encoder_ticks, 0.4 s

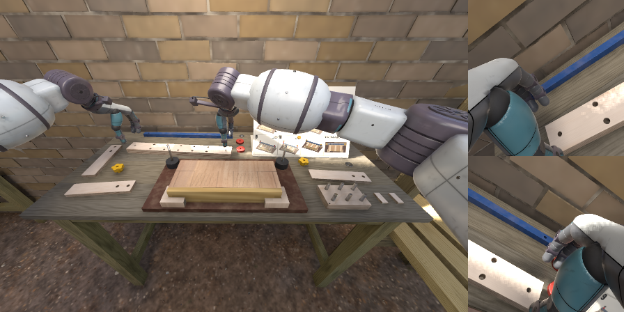R joints 126 16 -84 91 55 -84 71, 829 135 91, 0 0 -100, 100 7 0, 67, tips 21 15 153, 30 102 154, 6 102 154. L joints 106 74 -60 92 72 -66 22, 799 565 86, -1 0 -100, -100 -7 1, 71, tips 21 -12 153, 30 -103 155, 5 -104 154. Torso joints 281. Camera 264 13 424, 79 12 -60, 15 -99 0
3481,2231,1089,3086,2675,1098,2860,67,21,15,153,30,102,154,6,102,154,3257,2893,1360,3096,2869,1296,2297,71,21,-12,153,30,-103,155,5,-104,154,281

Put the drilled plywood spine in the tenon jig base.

3476,2230,1087,3084,2669,1103,2861,67,22,15,153,30,102,154,6,102,154,3255,2892,1360,3092,2868,1300,2295,71,22,-13,153,30,-103,155,5,-104,154,281
